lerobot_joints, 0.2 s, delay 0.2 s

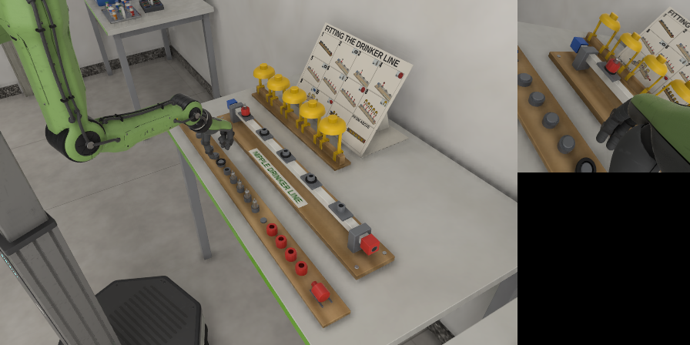R joints -9 -2 90 -44 -4, 424 -134 70, 0 0 -100, 100 5 0, 43, tips 15 18 124, 24 76 125, 6 76 125, -10 40 66. Torso joints 937. Base. Camera -214 -915 786, 55 54 -63, 66 -75 -7
{"j1.pos": -9.1, "j2.pos": -2.4, "j3.pos": 89.8, "j4.pos": -44.0, "j5.pos": -3.8, "grip.pos": 45, "thumb_x.pos": 15.0, "thumb_y.pos": 18.1, "thumb_z.pos": 124.4, "index_x.pos": 24.2, "index_y.pos": 76.1, "index_z.pos": 125.3, "middle_x.pos": 6.4, "middle_y.pos": 75.7, "middle_z.pos": 125.1, "ring_x.pos": -9.8, "ring_y.pos": 40.2, "ring_z.pos": 65.8, "t1.pos": 936.7, "forward.pos": 0.0, "left.pos": 0.0, "turn_left.pos": 0.0}

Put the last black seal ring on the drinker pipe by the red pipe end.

{"j1.pos": -8.3, "j2.pos": -2.4, "j3.pos": 86.7, "j4.pos": -41.6, "j5.pos": -3.8, "grip.pos": 45, "thumb_x.pos": 15.1, "thumb_y.pos": 18.1, "thumb_z.pos": 124.4, "index_x.pos": 24.1, "index_y.pos": 76.2, "index_z.pos": 125.3, "middle_x.pos": 6.4, "middle_y.pos": 75.8, "middle_z.pos": 125.1, "ring_x.pos": -9.8, "ring_y.pos": 40.1, "ring_z.pos": 65.2, "t1.pos": 936.7, "forward.pos": 0.0, "left.pos": 0.0, "turn_left.pos": 0.0}
